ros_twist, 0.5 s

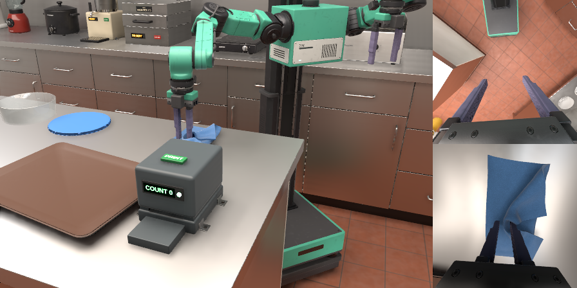R 345 -627 28, 0 0 -100, 71 70 0, 24. L 451 -3 222, 0 0 -100, 0 100 0, 80. Camera 1378 -964 486, -84 36 -41, 39 92 0

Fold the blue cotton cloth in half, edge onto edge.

right_twist: {linear: {x: -0.039, y: -0.040, z: 0.043}, angular: {x: 0.00, y: 0.00, z: -0.26}}
right_gripper: {position: 0.016}
left_twist: {linear: {x: 0.000, y: 0.000, z: 0.000}, angular: {x: 0.00, y: 0.00, z: 0.00}}
left_gripper: {position: 0.080}
